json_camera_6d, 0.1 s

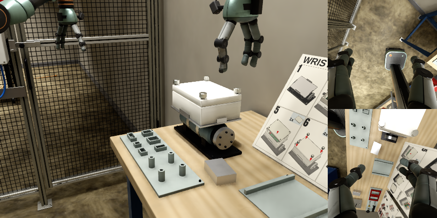R 163 -104 613, 2 94 35, 76 -24 60, 78, tips 0 -48 145, 12 47 146, -12 47 147. L -379 -256 1124, 1 94 34, 82 18 -54, 126, tips 0 75 145, 12 -74 147, -12 -74 147. Base. Camera 384, -1 -94 -34
{"right": {"position": [0.163, -0.104, 0.613], "rotation": [-0.648, -0.251, 0.719, 0.762, -0.239, 0.603], "gripper": 0.078, "thumb": [0.000, -0.048, 0.145], "index": [0.012, 0.047, 0.146], "middle": [-0.012, 0.047, 0.147]}, "left": {"position": [-0.379, -0.256, 1.124], "rotation": [0.568, -0.290, 0.770, 0.823, 0.185, -0.537], "gripper": 0.126, "thumb": [0.000, 0.075, 0.145], "index": [0.012, -0.074, 0.147], "middle": [-0.012, -0.074, 0.147]}, "base": [0.000, 0.000, 0.000]}

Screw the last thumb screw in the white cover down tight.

{"right": {"position": [0.158, -0.101, 0.596], "rotation": [-0.781, -0.203, 0.590, 0.624, -0.282, 0.729], "gripper": 0.079, "thumb": [0.000, -0.049, 0.145], "index": [0.012, 0.047, 0.146], "middle": [-0.012, 0.047, 0.146]}, "left": {"position": [-0.379, -0.256, 1.125], "rotation": [0.568, -0.291, 0.770, 0.823, 0.186, -0.537], "gripper": 0.126, "thumb": [0.000, 0.075, 0.145], "index": [0.012, -0.074, 0.147], "middle": [-0.012, -0.074, 0.147]}, "base": [0.000, 0.000, 0.000]}
